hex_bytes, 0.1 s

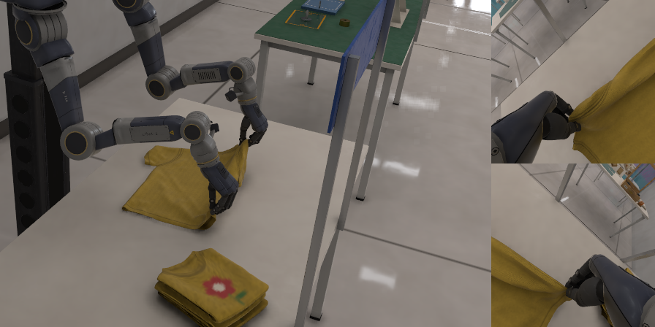R 27 966 1432, -19 98 5, 94 20 -27, 0, tips 13 39 125, 21 50 125, 4 49 126, -12 47 122, -28 49 109. L 100 963 1787, -29 95 11, -87 -31 38, 0, tips 17 -42 125, 23 -54 127, 3 -46 124, -13 -47 122, -27 -49 109. Base. Camera 1051, 5 50 86, 99 -11 0

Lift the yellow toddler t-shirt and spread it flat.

7FD7F68027F37FE801FFF8008008008008008008008008008008008008008008007FD808800829803801FF2800800800800800800800800800800800800800800800800800800
